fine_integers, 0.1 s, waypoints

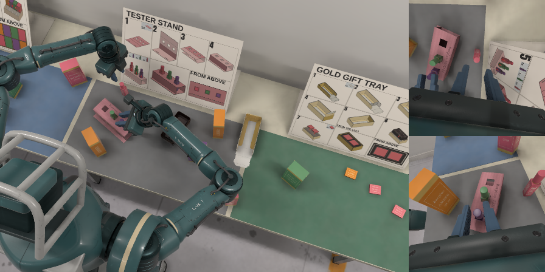R 432 60 92, -7 75 -66, 100 8 -2, 24. L 563 122 156, 0 0 -100, 99 -16 0, 30. Base. Camera 10 -414 1445, 33 13 -94, 36 -93 0
43238,6043,9234,-16416,-17608,-7230,2418,56291,12168,15612,-23930,-20333,69,3048,0,0,0

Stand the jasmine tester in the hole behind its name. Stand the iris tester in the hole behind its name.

43219,5965,9270,-16444,-17680,-7282,2845,56217,12171,15748,-23932,-20333,68,3048,-9,16,-4
